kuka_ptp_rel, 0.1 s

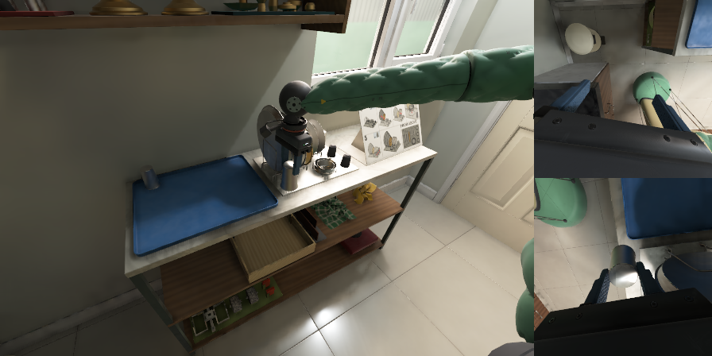R joints 114 50 -114 119 -79 78 -46, 669 -204 184, 0 0 -100, 94 35 0, 46. L joints 93 97 -69 132 -74 108 -143, 443 528 310, 0 0 -100, 0 -100 0, 110. Torso joints 639. Base. Camera 143 -16 571, 77 -17 -62, -21 -98 0

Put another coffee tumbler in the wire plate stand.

R: PTP_REL {A1 0.25, A2 1.91, A3 -0.17, A4 -0.51, A5 0.07, A6 1.06, A7 -3.35}
R: GRIP(36.5)
L: PTP_REL {A1 -0.02, A2 0.01, A3 -0.03, A4 -0.03, A5 -0.03, A6 -0.03, A7 -0.05}
